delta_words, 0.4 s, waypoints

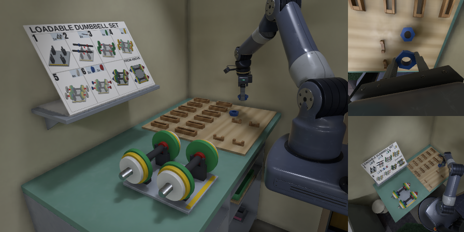R 345 387 1221, 7 100 6, 22 -7 97, 46. Base. Camera 517, -1 37 93, 100 3 0

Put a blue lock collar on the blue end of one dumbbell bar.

R left 30 up 21 near 59 tipaway 2 ccw 26 tipright 10 close 10 B500500500
